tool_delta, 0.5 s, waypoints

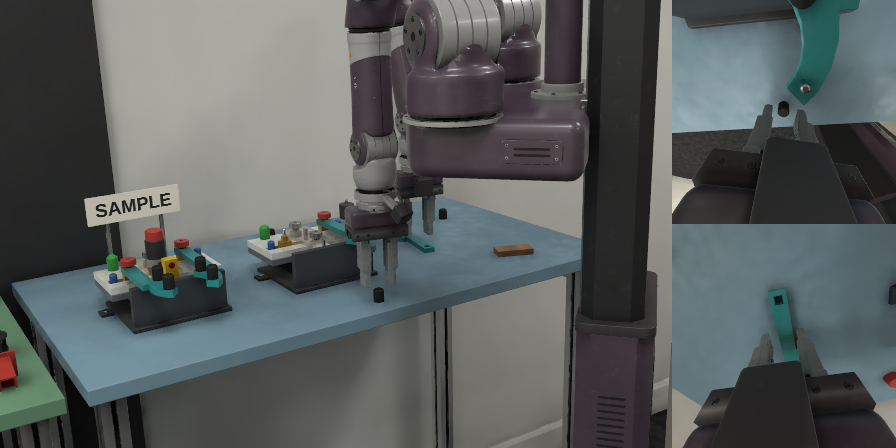R 142 496 1684, 0 100 0, -95 0 -31, 36. L 47 484 1372, 0 100 1, 96 0 26, 33. Base. Camera 527, -1 27 96, 100 5 0

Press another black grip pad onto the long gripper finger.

R499500499500500500501 L498500520500500500500
